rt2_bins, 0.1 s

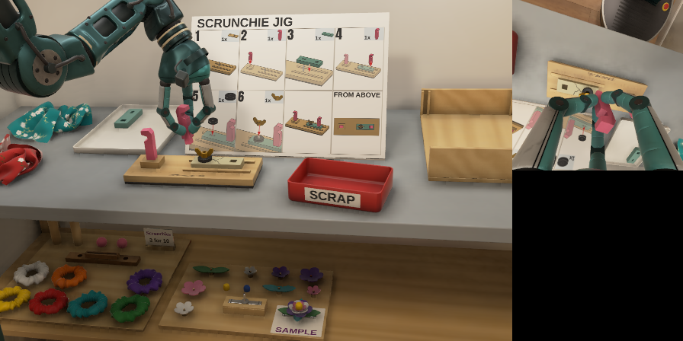R 429 -181 119, -1 3 -100, 17 99 3, 9, tips 0 -8 149, 13 8 150, -14 8 151. Camera -575 -635 541, 86 28 -43, 28 -96 -6

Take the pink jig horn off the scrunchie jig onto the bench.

0 126 139 128 130 127 138 255 128 128 128 128 128 128 128 129 129
